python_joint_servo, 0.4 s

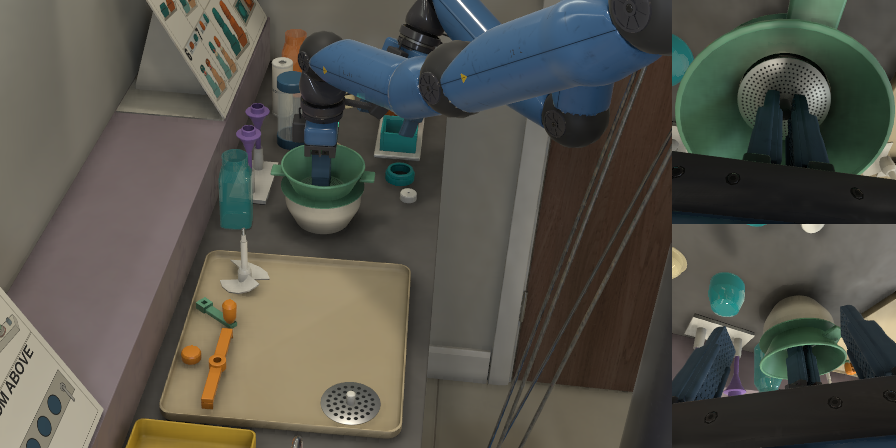R joints 48 -9 122 28 -111 -80, 344 -360 145, 32 30 -90, -69 73 1, 94. L joints -52 47 32 0 -79 52, 444 -255 79, 0 0 -100, 0 100 0, 11. Torso joints 806. Base. Camera 350 1219 1034, 4 -82 -58, -100 -6 3
right.servo_j([0.832, -0.157, 2.129, 0.490, -1.942, -1.398])
right.gripper.move(0.094)
left.servo_j([-0.912, 0.821, 0.557, 0.000, -1.380, 0.912])
left.gripper.move(0.011)
torso.move(0.806)
base.move(0.000, 0.000, 0.000)

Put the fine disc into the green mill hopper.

left.servo_j([-0.911, 0.853, 0.463, 0.000, -1.319, 0.910])
left.gripper.move(0.000)
